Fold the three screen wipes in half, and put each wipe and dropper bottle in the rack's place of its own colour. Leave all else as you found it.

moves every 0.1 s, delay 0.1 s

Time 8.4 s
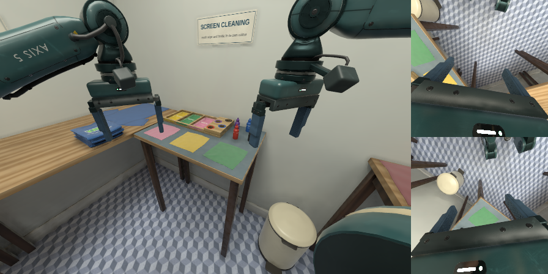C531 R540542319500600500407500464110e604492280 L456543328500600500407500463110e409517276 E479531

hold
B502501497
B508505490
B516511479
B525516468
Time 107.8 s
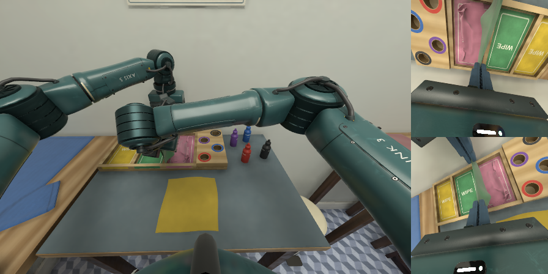C537 R466571336488573567598519496002e547526311 L467571366500600504400500503002e419528307 E500537

hold
hold
hold
B500501500
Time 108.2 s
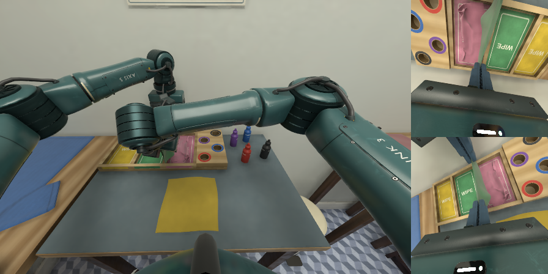C537 R466571336488573567598519497002e547526311 L467571366500600504400500503002e419528307 E500537

B500505503
B500513507
B501521511
B501527514
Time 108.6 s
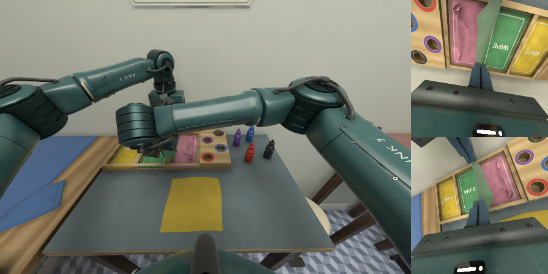C537 R466571336488573567598519497002e548526310 L467571366499600504400499503002e420528308 E500537

B501531516
B500532517
B500531516
L500500500500501500500 B500528515
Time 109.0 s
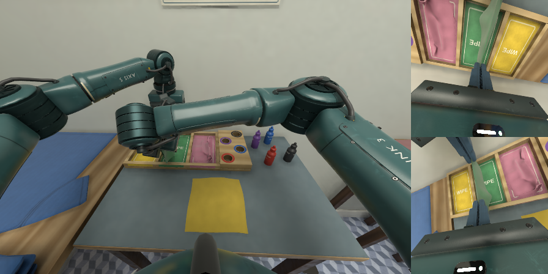C537 R466571336488574567598519497002e549526310 L467571366500600504400500503002e421528308 E500537

B501523512
B501516509
B500508504
hold
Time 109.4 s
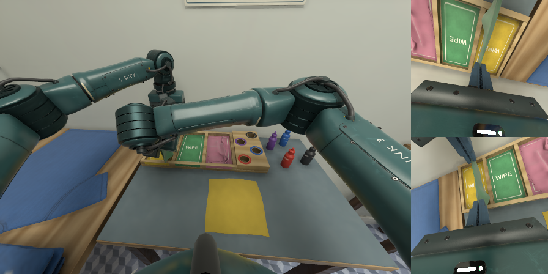C537 R466571336488574567598519497002e548526310 L467571366500600504400500504002e420528307 E500537

L501499500
hold
hold
hold
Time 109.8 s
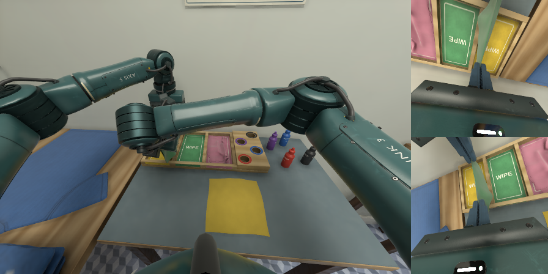C537 R466571336488573567598519497002e547526311 L467571366500600504400500504002e419528307 E500537

hold
R500500500
hold
hold
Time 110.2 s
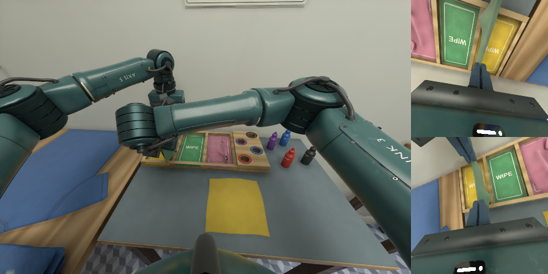C537 R466571336488573567598519497002e547526311 L467571366500600504400500504002e419528307 E500537

hold
hold
hold
hold
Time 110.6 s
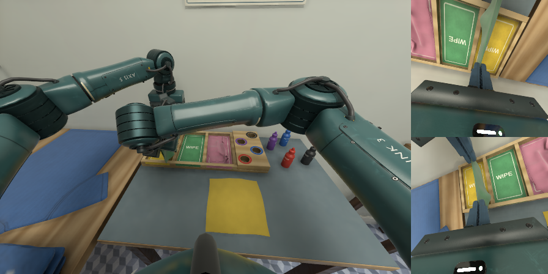C537 R466571336488574567598519497002e547526311 L467571366500600504400500504002e419528307 E500537

hold
hold
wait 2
R498499502500501501500 L498501502
R496498504500502502500 L496502504500501500500
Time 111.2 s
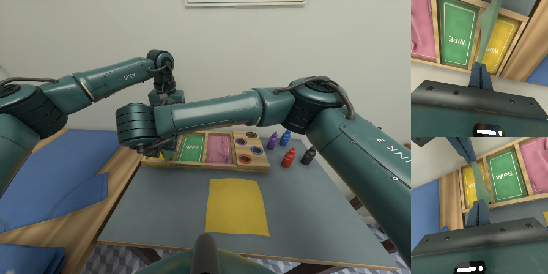C537 R466571336488574567598519497002e547526311 L467571366500600504400500504002e419528307 E500537

R492499506500502503500 L493503506
R489501508500501503500 L491502507500502500500
R489502510500501503500 L490502509
R490503510500501503500 L490503510500501500500
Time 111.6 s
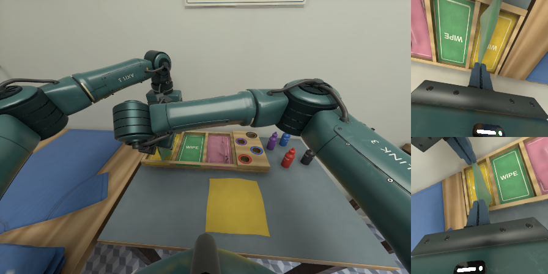C537 R462571339487573567597523494002e545526310 L463572369500600504400500506002e419528307 E500537

R491504510501501503500 L493504509500501500500
R493505510 L495505509
R495507509 L496507509
R498509509 L497509509
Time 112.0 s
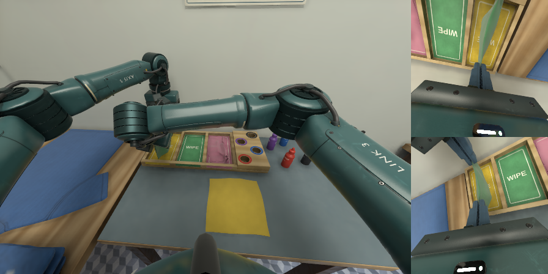C537 R459572343485572568596526493002e542528310 L461574373500600504400500507002e420529308 E500537

R500511507 L498511507
R501512505 L500512505
R505512503 L504512503
R509511501 L508511501
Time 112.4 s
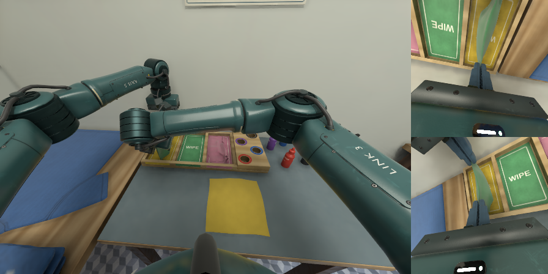C537 R458577346485572568596526493002e542531311 L460578376500600504400500507002e422531309 E500537

R511509499500500499500 L512509500
R512507498499500498500 L514507499
R514506498499501497500 L514506499
R514505499 L513505499500500501500
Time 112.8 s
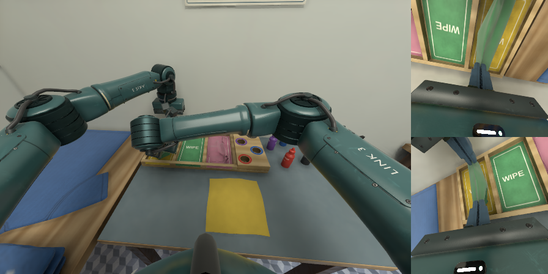C537 R464581346487573567597524493002e545533311 L465582376500600504400500507002e425533310 E500537

R514505499500500498500 L514504499500500502500
R515505499500500497500 L515504499
R514504498500500497500 L515504499500500502500
R513504498499500498500 L514505499
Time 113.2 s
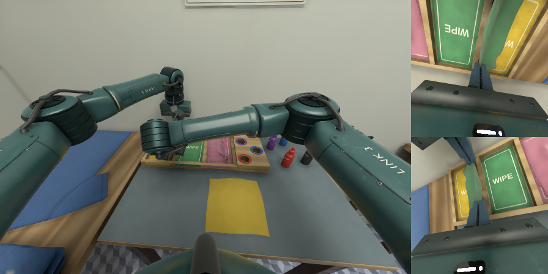C537 R470583345490573567598521493002e550533312 L471584375498600504400498507002e429534311 E500537

R514504499499500498500 L514504499501501502500
R515504499500500498500 L513504499
R514503499500500498500 L514504498500500502500
R514503499500500498500 L513504499
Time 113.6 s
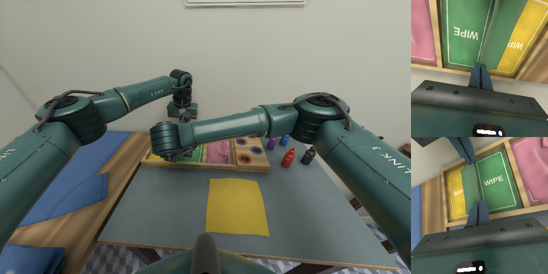C537 R475584345491574567598518493002e554533312 L476586375496600504400495507002e434534312 E500537

R514504499500500498500 L514504499500500502500
R514505498500501498500 L514504499
R513506498499501498500e509498500 L514504498501500502500
R513506499 L513505498501500502500
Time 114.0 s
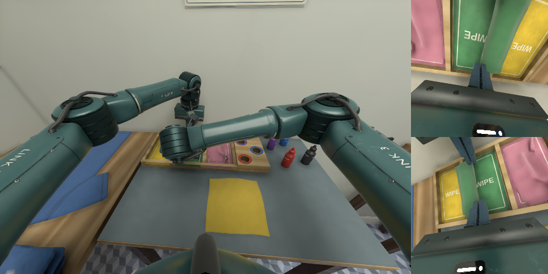C537 R482586344494574567599515492002e559533312 L483588374493600504401492507002e440535312 E500537

R513506499500500499500 L513505499500500502500
R513507500500500499500 L513506499
R513506500500500499500 L513506499500500501500
R513506499500500498500 L513507499501500502500
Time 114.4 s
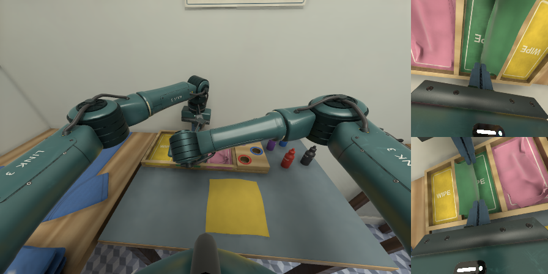C537 R487590344495574567599514492002e563534312 L489591374490599504401490507002e446536312 E500537

R512506499 L512507499
R509506499 L509506499500500501500
R506505500 L506505499
R504503500 L504504500
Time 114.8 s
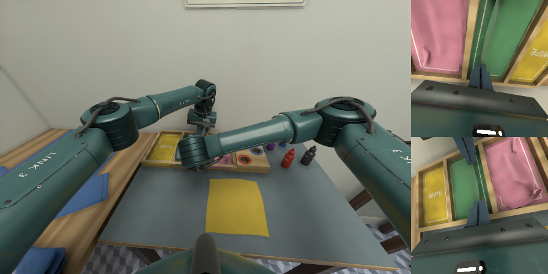C537 R491592343496574567599512492002e567535312 L493593373489599505401488507002e452538312 E500537

L503502500
hold
hold
hold
R500500500500500500514 L500500500500500500514
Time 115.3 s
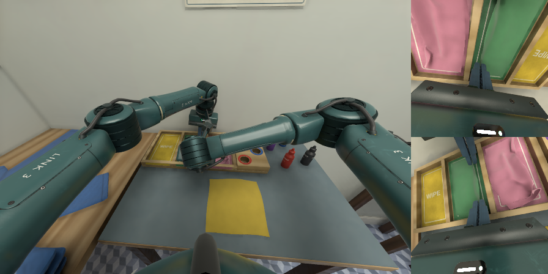C537 R492593343496574567599512492002e568535312 L494594373488599505401488507002e453538312 E500537

R500500500500500500507 L500500500500500501506
hold
hold
R500500500500500500504 L499500500500500500505
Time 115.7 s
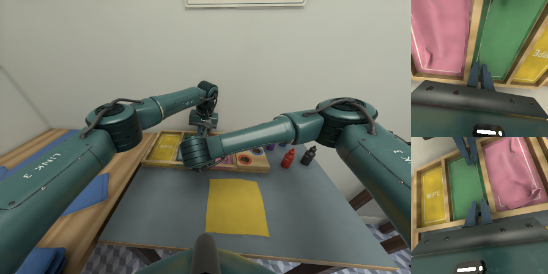C537 R492593343496574567599512492008e568535312 L494594373488599505401487507007e454538312 E500537

hold
L500500500
hold
L500499500
R500499500500500499500 L500497500500501500500
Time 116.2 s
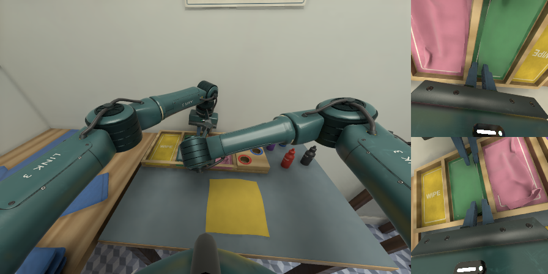C537 R492593343496574567599512492012e568535312 L494594373488599505401487507012e454538312 E500537

R501497500500500499504 L501495500500501500504
R501494500 L501494500
R501492499500500500504 L501493500500500500507
R500490498 L500491501
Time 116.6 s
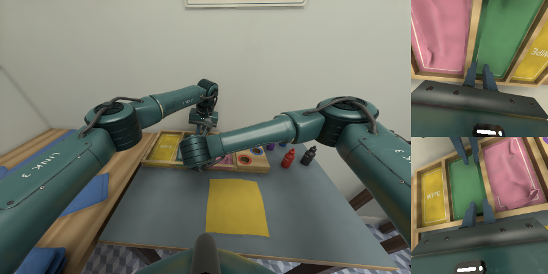C537 R493592343497574567599511492016e568535312 L494592373488599505401487507016e454537312 E500537

R500489497500500499504 L501489500500500499504
R500490496 L501490500500500498500
R500491496500500498500 L500491499
R501491497 L500491498500500498500
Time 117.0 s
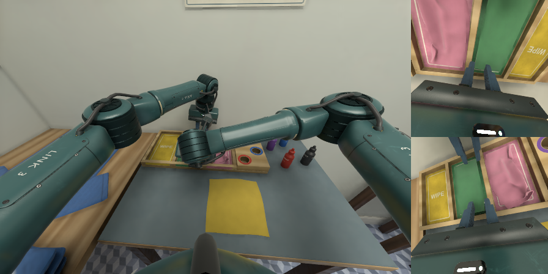C537 R493587342497574567599510493024e568532312 L494588374489599505401489507023e454535311 E500537

R501491497499499498504e499490498 L501491498500500498504
R502491496499499498500 L501491498499499498500
R503492496500499498500 L501491497499499498500
R503492496500499498500 L501492498500498498500
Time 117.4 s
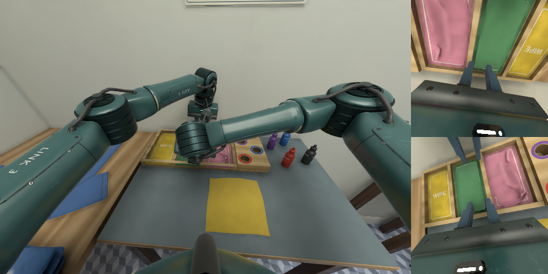C537 R493582341499575566600508493028e568528311 L495583373491600504401491507027e452533311 E500537

R502494497500499498500 L500494498500498498500
R501495498500499498500 L500496499
L500497499500500499500
hold
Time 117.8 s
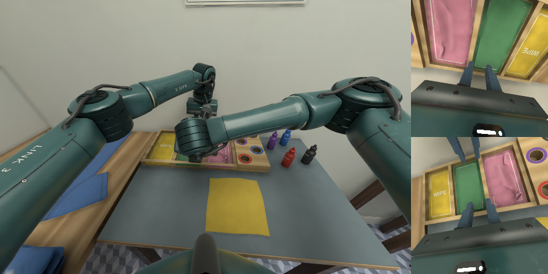C537 R494580339500575566600505495028e568526311 L495581372494600504400494505027e450532312 E500537

R500500500
hold
hold
R501498498500497500500 L499500499500496500500
R503497495500494500500 L498499497500493499500
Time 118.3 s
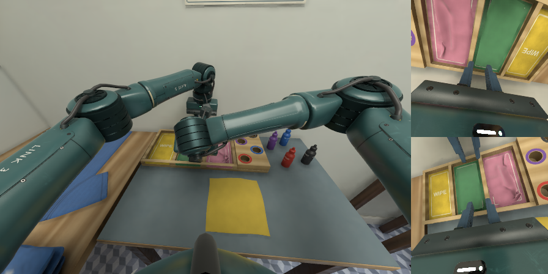C537 R494579339500575566600504495028e568525311 L495580372495600504400494505027e450532312 E500537

R505496494500491499500 L497497494500491498500
R506495493500489498500 L495495491500489498500
R508494491500487498500 L494495489500487498500
R510495489500486498500 L494494487500486498500
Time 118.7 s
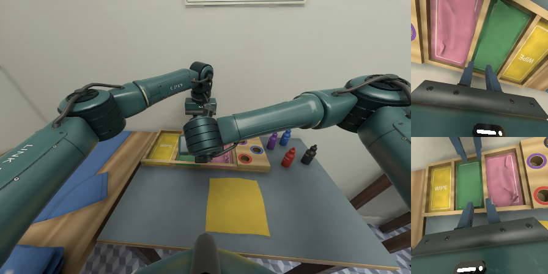C537 R496578337493575566600503507028e574524309 L494579369496600504400496492027e445531312 E500537

R510496489500485498500 L495495486500485498500
R511496490500485499500 L495496485500485498500
R512497490500485499500e530498488 L495498485500485499500
R512499489500485500500 L495499484500485500500
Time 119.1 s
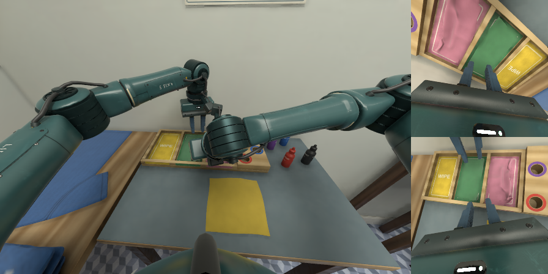C537 R500576332481575563596500529028e585524306 L491577363498600504404499471027e437530311 E500537

R512500490500485500500 L496500483500485500500
R512501491500485500500 L497500483499485500500
R512500492500485500500 L498500483499485500500
R513501492500485500500 L499500482500485500500
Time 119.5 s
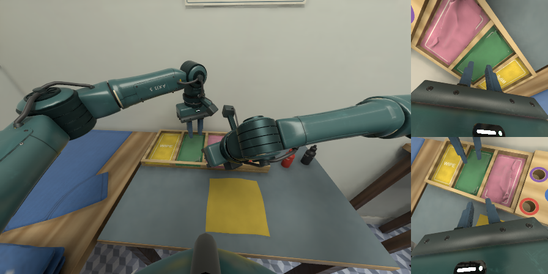C537 R505576328467575558587500549028e598525300 L489577356498600503413500450027e430530311 E500537

R514501491500485500500e529502478 L500500482500485500500
R514500492500485500500 L500500482500485500500
R513499492500485500500 L500500480499485500500
R513501491499485500500 L501500479499485500500
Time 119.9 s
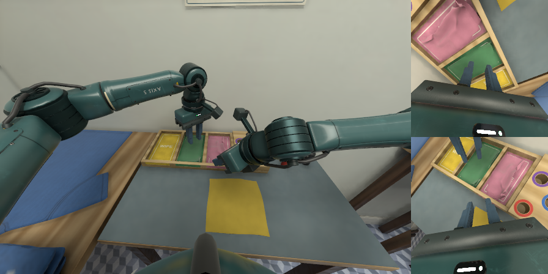C537 R511576324455575549574500567028e610527291 L489578348497600503426500432027e426530310 E500537

R514501490500485500500 L503500478500485500500
R514501490500485500500 L503500478500485500500
R514501490500485500500 L504501476500485500500
R514501490500484500500 L506502474500485500500
